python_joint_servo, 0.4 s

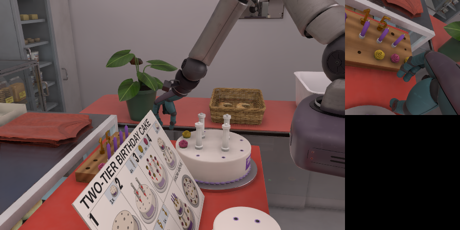R joints 31 50 17 103 35 -9 -48, 585 -142 139, -1 0 -100, 98 -21 -1, 40, tips 15 20 125, 24 74 126, 6 74 125, -10 41 64, -21 39 59. Torso joints 866. Base. Camera 107 727 539, 43 -83 -35, -89 -45 -2
arm.servo_j([0.543, 0.871, 0.290, 1.790, 0.604, -0.164, -0.838])
arm.gripper.move(0.040)
arm.move_thumb(0.015, 0.020, 0.125)
arm.move_index(0.024, 0.074, 0.126)
arm.move_middle(0.006, 0.074, 0.125)
arm.move_ring(-0.010, 0.041, 0.064)
arm.move_little(-0.021, 0.039, 0.059)
torso.move(0.866)
base.move(0.000, 0.000, 0.000)

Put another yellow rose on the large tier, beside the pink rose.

arm.servo_j([0.538, 1.066, 0.226, 1.305, 0.483, 0.231, -0.948])
arm.gripper.move(0.039)
arm.move_thumb(0.015, 0.019, 0.125)
arm.move_index(0.023, 0.074, 0.126)
arm.move_middle(0.006, 0.075, 0.125)
arm.move_ring(-0.010, 0.041, 0.066)
arm.move_little(-0.021, 0.039, 0.060)
